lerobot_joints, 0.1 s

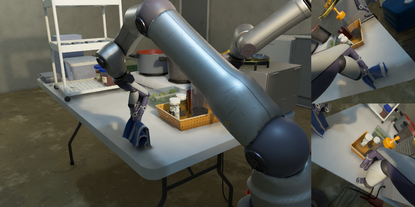R joints -37 45 98 -44 32 49, 522 67 157, -20 -7 -98, 91 35 -21, 35, tips 17 26 137, 25 77 138, 5 77 138, -14 78 134. L joints 17 38 72 11 57 -83, 544 393 120, -7 11 -99, -52 84 13, 0, tips 16 -41 137, 23 -55 138, 6 -54 137, -12 -53 134. Camera -368 519 481, 93 -20 -32, -22 -98 -3
{"right_j1.pos": -36.9, "right_j2.pos": 44.7, "right_j3.pos": 97.9, "right_j4.pos": -44.2, "right_j5.pos": 32.1, "right_j6.pos": 48.9, "right_grip.pos": 33, "right_thumb_x.pos": 16.8, "right_thumb_y.pos": 25.5, "right_thumb_z.pos": 137.0, "right_index_x.pos": 24.8, "right_index_y.pos": 77.2, "right_index_z.pos": 138.0, "right_middle_x.pos": 5.5, "right_middle_y.pos": 77.3, "right_middle_z.pos": 138.0, "right_ring_x.pos": -14.2, "right_ring_y.pos": 77.8, "right_ring_z.pos": 133.8, "left_j1.pos": 16.6, "left_j2.pos": 38.3, "left_j3.pos": 71.9, "left_j4.pos": 11.3, "left_j5.pos": 57.3, "left_j6.pos": -82.9, "left_grip.pos": 0, "left_thumb_x.pos": 16.1, "left_thumb_y.pos": -41.3, "left_thumb_z.pos": 136.7, "left_index_x.pos": 22.7, "left_index_y.pos": -54.7, "left_index_z.pos": 138.0, "left_middle_x.pos": 5.5, "left_middle_y.pos": -54.2, "left_middle_z.pos": 137.0, "left_ring_x.pos": -11.9, "left_ring_y.pos": -52.6, "left_ring_z.pos": 133.9}

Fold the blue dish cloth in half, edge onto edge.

{"right_j1.pos": -36.9, "right_j2.pos": 44.8, "right_j3.pos": 97.9, "right_j4.pos": -44.2, "right_j5.pos": 32.1, "right_j6.pos": 48.9, "right_grip.pos": 34, "right_thumb_x.pos": 16.9, "right_thumb_y.pos": 25.7, "right_thumb_z.pos": 136.9, "right_index_x.pos": 24.8, "right_index_y.pos": 77.7, "right_index_z.pos": 138.0, "right_middle_x.pos": 5.5, "right_middle_y.pos": 77.6, "right_middle_z.pos": 138.0, "right_ring_x.pos": -14.5, "right_ring_y.pos": 77.6, "right_ring_z.pos": 134.5, "left_j1.pos": 16.5, "left_j2.pos": 37.8, "left_j3.pos": 71.7, "left_j4.pos": 10.3, "left_j5.pos": 57.9, "left_j6.pos": -82.2, "left_grip.pos": 0, "left_thumb_x.pos": 20.0, "left_thumb_y.pos": -68.4, "left_thumb_z.pos": 125.2, "left_index_x.pos": 21.6, "left_index_y.pos": -38.3, "left_index_z.pos": 130.8, "left_middle_x.pos": 5.5, "left_middle_y.pos": -47.5, "left_middle_z.pos": 132.9, "left_ring_x.pos": -12.4, "left_ring_y.pos": -52.5, "left_ring_z.pos": 133.9}
